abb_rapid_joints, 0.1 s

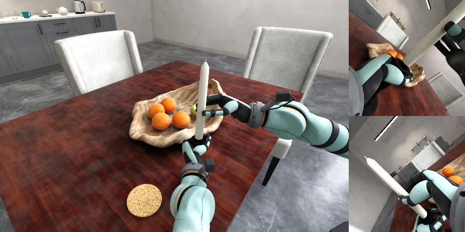R joints 56 -9 -51 79 -163 19 -84, 400 334 266, -31 95 0, 95 31 4, 15, tips 13 22 104, 18 50 105, 3 50 105. L joints -18 36 2 123 75 -2 53, 425 306 154, 65 -76 4, -76 -64 4, 0, tips 11 -35 104, 16 -40 105, 3 -40 104. Torso joints 225. Camera 39 430 496, 82 -7 -56, -8 -100 0
T_ROB_R: MoveAbsJ [56.4,-8.9,-51.5,79.0,-163.4,19.5,-84.2], vmax, fine, tool0;
T_ROB_R: g_MoveTo 15.0;
T_ROB_R: Set_thumb [12.8,22.4,104.3];
T_ROB_R: Set_index [17.8,50.1,105.2];
T_ROB_R: Set_middle [2.7,49.9,104.9];
T_ROB_L: MoveAbsJ [-18.4,36.4,2.2,122.5,75.5,-1.6,53.4], vmax, fine, tool0;
T_ROB_L: g_MoveTo 0.0;
T_ROB_L: Set_thumb [10.8,-34.7,103.5];
T_ROB_L: Set_index [15.5,-40.4,104.7];
T_ROB_L: Set_middle [3.3,-39.9,104.2];
Set_torso [224.5];

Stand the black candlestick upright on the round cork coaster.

T_ROB_R: MoveAbsJ [55.9,-8.7,-52.0,78.5,-163.0,18.4,-84.3], vmax, fine, tool0;
T_ROB_R: g_MoveTo 0.5;
T_ROB_R: Set_thumb [12.9,32.4,101.7];
T_ROB_R: Set_index [17.7,44.7,104.0];
T_ROB_R: Set_middle [3.1,45.8,103.1];
T_ROB_L: MoveAbsJ [-18.4,36.1,2.4,122.6,75.5,-2.1,53.5], vmax, fine, tool0;
T_ROB_L: g_MoveTo 0.2;
T_ROB_L: Set_thumb [15.3,-46.3,99.9];
T_ROB_L: Set_index [16.4,-29.4,99.7];
T_ROB_L: Set_middle [3.6,-37.5,102.9];
